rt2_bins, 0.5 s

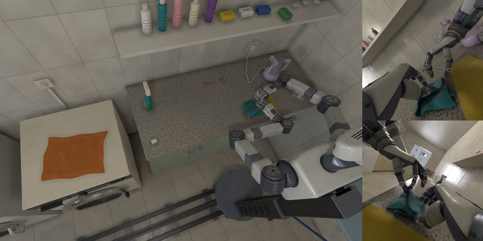R 567 -169 54, -23 54 -81, -3 83 56, 36, tips 15 21 124, 21 73 125, 4 72 125, -12 73 121, -28 75 110. L 501 -126 78, 55 7 -83, -82 -10 -56, 22, tips 25 -35 126, 21 -51 123, 4 -93 126, -12 -94 122, -28 -95 107. Base. Camera 123 729 1196, 37 -23 -90, -34 -94 10

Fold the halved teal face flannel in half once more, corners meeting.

0 129 127 129 128 128 102 158 128 128 128 128 128 128 128 128 128 128 128 128 128 128 128 132 135 134 128 128 128 236 128 128 128 128 128 128 128 128 128 128 128 128 128 128 128 128 128 128
